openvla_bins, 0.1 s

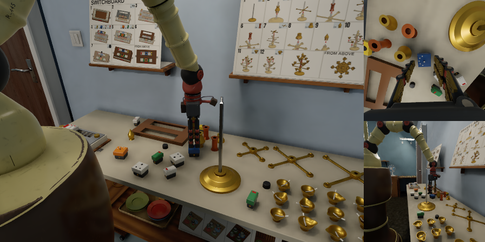R 51 75 997, 5 89 45, -3 45 -89, 57. Base. Camera 593, -5 -89 -45

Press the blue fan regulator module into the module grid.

128 133 131 128 128 128 110 128 128 128
